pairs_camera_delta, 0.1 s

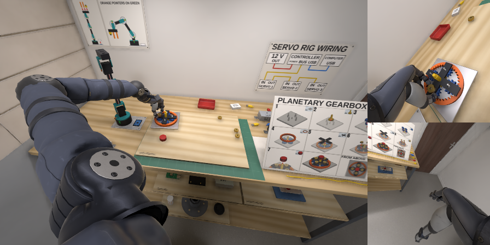R 534 353 11, 0 77 64, 79 -40 47, 96, tips 15 -12 123, 21 106 124, 4 106 125, -13 107 122, -28 104 102. L -139 -47 823, 0 77 64, -51 55 -66, 14, tips 18 -26 124, 15 -68 125, 7 -43 68, -10 -40 60, -21 -40 54. Base. Head 52 40. Camera 546, 0 -77 -64

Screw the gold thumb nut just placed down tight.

L: rotation rx=+0.0 ry=-3.4 rz=-2.2 grip=+1 thumb thumb_x=-2 thumb_y=+0 thumb_z=+0 middle middle_x=-1 middle_y=+0 middle_z=+5 ring ring_x=+1 ring_y=+0 ring_z=+5 little little_x=+0 little_y=+0 little_z=+5 | base forward=+0 left=+0 turn_left=+0.0
